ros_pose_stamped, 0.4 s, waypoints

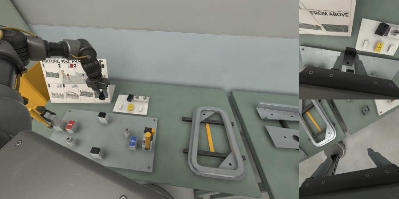R 343 -455 402, 0 0 -100, 0 -100 0, 110. L 499 488 144, 0 0 -100, 20 -98 0, 30. Base. Head 22 50. Camera 121 31 719, 60 24 -77, 38 -93 0
right_pose: {position: {x: 0.3429, y: -0.4547, z: 0.4020}, orientation: {x: 1.000, y: 0.000, z: 0.000, w: 0.000}}
right_gripper: {position: 0.1100}
left_pose: {position: {x: 0.4992, y: 0.4883, z: 0.1438}, orientation: {x: -0.995, y: -0.100, z: -0.002, w: 0.001}}
left_gripper: {position: 0.0298}
base: {forward: 0.0000, left: 0.0000, turn_left: 0.000}
head: {pan: 0.386, tilt: 0.871}

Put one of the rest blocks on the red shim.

right_pose: {position: {x: 0.3432, y: -0.4561, z: 0.4013}, orientation: {x: 1.000, y: 0.000, z: 0.000, w: 0.000}}
left_pose: {position: {x: 0.3596, y: 0.5492, z: 0.1456}, orientation: {x: -0.993, y: -0.121, z: 0.000, w: 0.000}}
left_gripper: {position: 0.0003}
head: {pan: 0.384, tilt: 0.871}
